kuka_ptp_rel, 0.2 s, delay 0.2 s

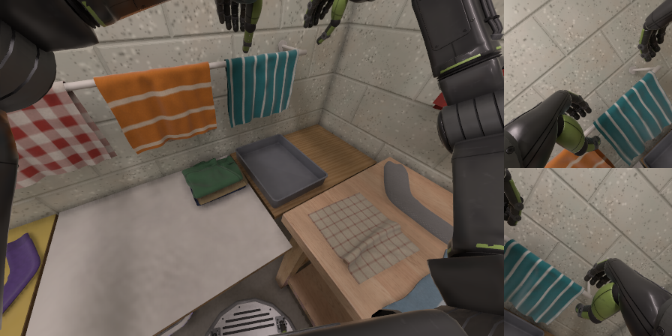R joints 104 39 -56 60 80 -66 -3, 668 -267 524, 46 20 -87, 80 34 50, 46, tips 15 17 124, 21 77 126, 4 78 126, -13 78 122, -27 80 109. L joints 128 0 -91 67 61 -83 73, 591 -62 526, 50 6 -86, -86 -9 -50, 47, tips 15 -16 124, 21 -77 125, 4 -77 125, -13 -78 122, -28 -80 110. Torso joints 436. Base. Head -8 45. Camera 104 -14 588, 70 -10 -71, -14 -99 0

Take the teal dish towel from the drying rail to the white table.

R: PTP_REL {A1 -0.33, A2 -3.93, A3 0.52, A4 -6.98, A5 0.51, A6 2.03, A7 -4.60}
L: PTP_REL {A1 -2.30, A2 -0.69, A3 -0.57, A4 -3.76, A5 -1.53, A6 2.81, A7 -1.16}
L: GRIP(46.3)
